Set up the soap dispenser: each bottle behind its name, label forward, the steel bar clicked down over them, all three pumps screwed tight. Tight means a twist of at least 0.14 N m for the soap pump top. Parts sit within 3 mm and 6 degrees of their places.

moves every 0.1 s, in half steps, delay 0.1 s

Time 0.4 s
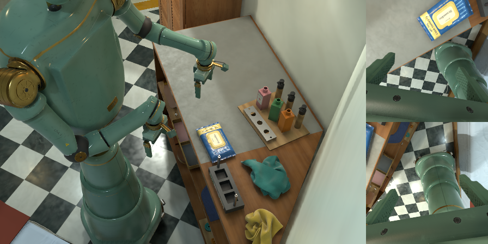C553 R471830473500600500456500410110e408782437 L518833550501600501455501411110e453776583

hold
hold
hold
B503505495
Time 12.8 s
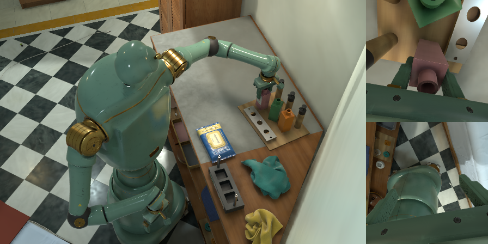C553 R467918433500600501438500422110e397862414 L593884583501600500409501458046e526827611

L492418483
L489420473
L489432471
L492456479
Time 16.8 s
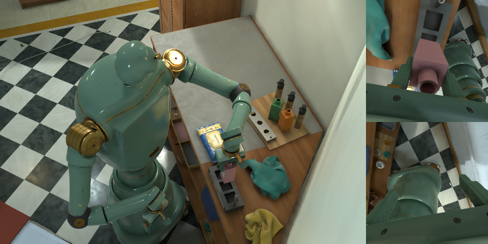C553 R467918433500600501438500422110e397862414 L542866467501600500404501471046e554829536

L500538500
hold
L500500502
hold
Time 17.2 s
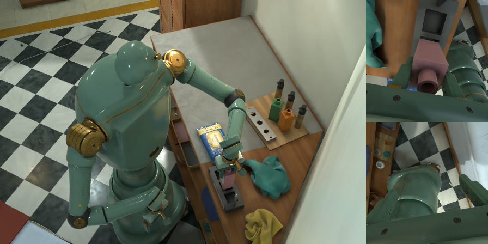C553 R467918433500600501438500422110e397862413 L542876467501600500404501471046e550837537

L500500500
L498504496
L497510494
L498522496
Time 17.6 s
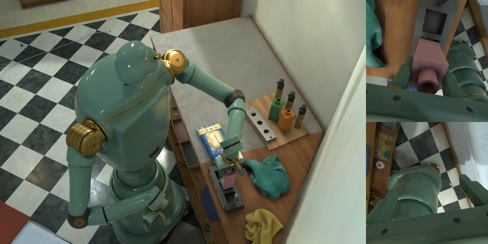C553 R467919433500600501438500422110e397862413 L542877467501600500404501471046e550837537

L498530500
L498534502
L500528502
L500514500
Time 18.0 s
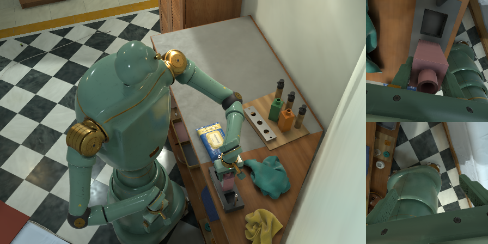C553 R467919433500600501438500422110e397862413 L541883466501600500404501471046e548841537

hold
hold
L498504502500500500524
hold
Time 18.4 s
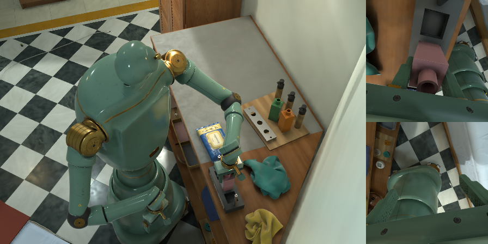C553 R467919433500600501438500422110e397862414 L542885466501600500404501470046e547842537

hold
L500498500
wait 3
L500462500e512480495
L502422504500498500500e530452493
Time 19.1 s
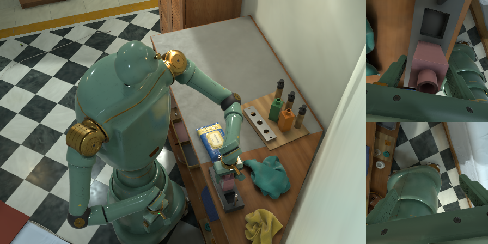C553 R467919433500600501438500422110e397862413 L541885466501600500404501470070e547843537

L514404525500484500500e544430516
L529404554500468500500e550418546
L550430584502448500500e540432581
L568460604502432502500e526450606
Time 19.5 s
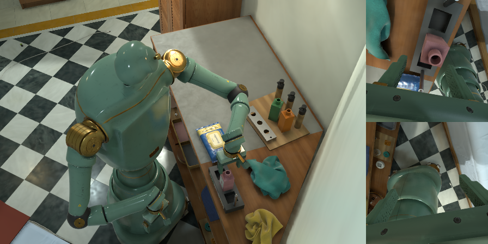C553 R467919433500600501438500422110e397862414 L544867471502600499408501460070e555830541

L574482610500424502500e511462618
L577490614500420500500e499466619
L579496613502422500500e488468612
L579500613502424500500e479470604
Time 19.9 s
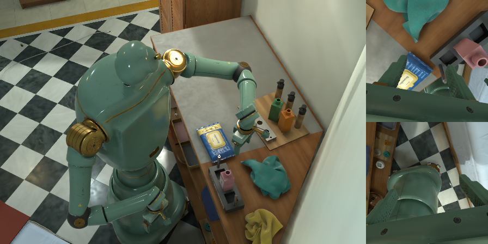C553 R467919433500600501438500422110e397862413 L558862491501600500436501423070e558821566

L577500615502422500500
L575498614500422500500
L574498610500424500500
L574502612500424500500
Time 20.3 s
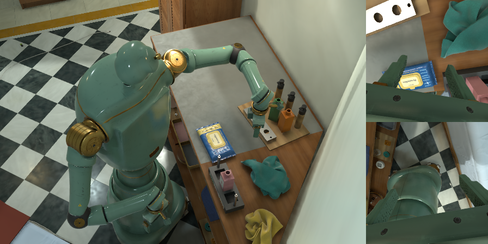C553 R467918433500600501438500422110e397862413 L576862518501600501496501400070e553814586

L574502610500424500500
L576502611502422500500
L576504608502422500500
L576506604502426500500
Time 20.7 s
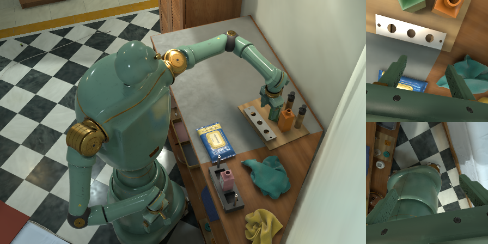C553 R467918433500600501438500422110e397862413 L592862542500600501552501414070e547807598

L565510592500436498500
L547512572500452498500
L526508542502474498500
L507502511502492498500
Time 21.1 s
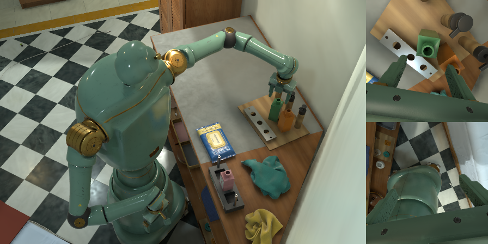C553 R467918433500600501438500422110e397862413 L606864562499600501586501448070e545806600

R500500500
hold
hold
hold
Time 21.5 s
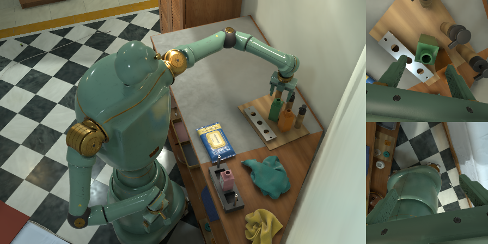C553 R467919433500600501438500422110e397862414 L607865564500600501587501451070e545806600

L500530500500502500503
L500562502
L498576502500502500495
L496572500
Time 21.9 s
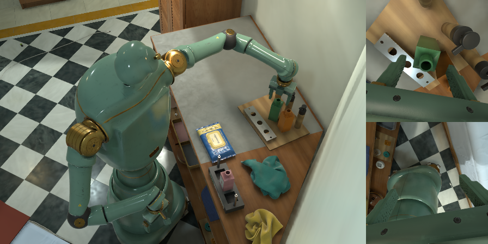C553 R467919433500600501438500422110e397862414 L607873564499600501587501451072e545807600

L498558500500500500500
L500542500
L500522500
hold
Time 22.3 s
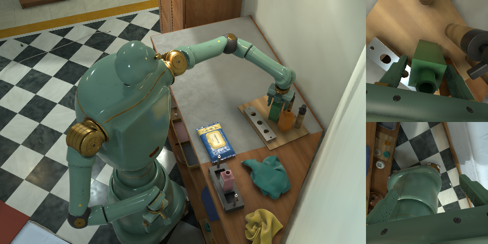C553 R467919433500600501438500422110e397862414 L607885564499600501587502450068e546812598

L498500502
hold
L500498502500500500460
L500498500500500500460
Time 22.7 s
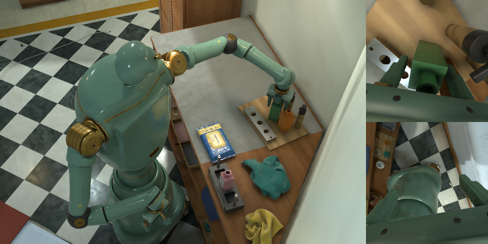C553 R467919433500600501438500422110e397862414 L607885564499600501587501450068e546812598

L500498500500500500460
L498500500500500500490
L498494500500500500490
L500474500500500500490
L502446500
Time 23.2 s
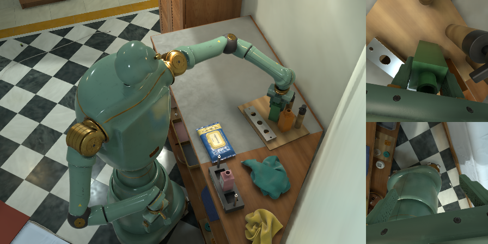C553 R467919433500600501438500422110e397862414 L607885564499600501587501450046e546812598

L500424498
L498414498
L500422500
L500438502
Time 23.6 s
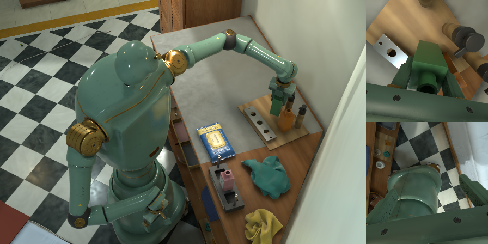C553 R467919433500600501438500422110e397862414 L607871564500600501587501451046e545807600

L500464500
hold
hold
hold
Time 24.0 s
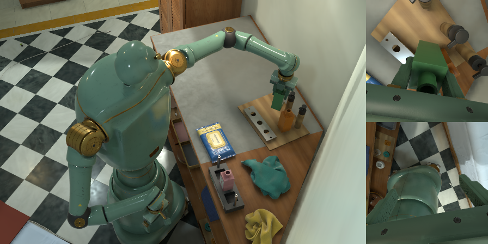C553 R467919433500600501438500422110e397862414 L607863564499600501587501451046e545805601

L500460500500518500500
L498422500500538500500
L491400495500554500500
L480404484500562500500
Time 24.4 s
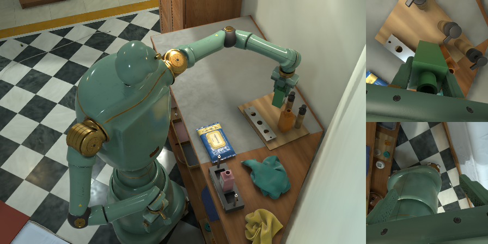C553 R467919433500600501438500422110e397862414 L607855564500600501580501439046e545804601

L457440452500568500500
L434480420500570500500
L421502403500572502500
L416508397500572502500
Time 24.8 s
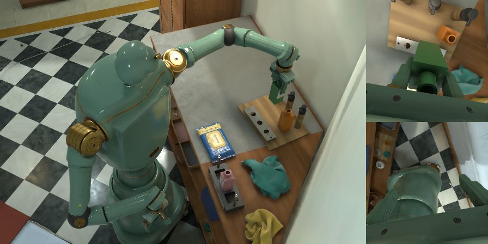C553 R467919433500600500438500422110e397862414 L599843554501600502542501409046e545802601

L412508400500572502500
L411506404500572502500
L413504404498572502500
L414504399498572500500
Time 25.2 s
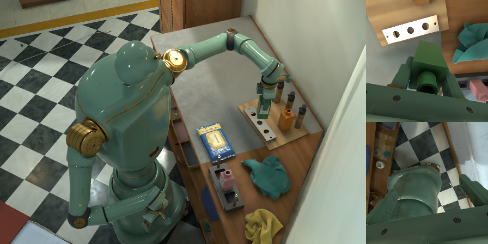C553 R467919433500600500438500422110e397862414 L581844533501600502491502400046e549805595

L414504393500572500500
L416502393500572502500
L412504394500572502500
L410506398498570500500
